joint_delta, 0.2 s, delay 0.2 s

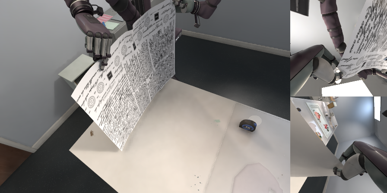R joints -69 -12 -103 43 -14 67 -61, 316 -800 1452, 10 -53 -84, 99 -2 13, 0, tips 14 35 140, 16 46 143, 7 37 65, -9 36 57, -23 35 52. L joints 3 51 65 92 60 64 140, 321 -283 1423, -9 -83 55, 99 -2 13, 0, tips 9 -34 140, 16 -45 143, 7 -38 65, -9 -36 58, -23 -35 52. Torso joints 594. Camera 664 -994 1754, -40 42 -81, 83 54 -13

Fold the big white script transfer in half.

R473505467520533444511500t502510497i502487494m500500501r500499500l500499500 L477512476424446545529500t506490498i502512494m500500500r500500500l500500501
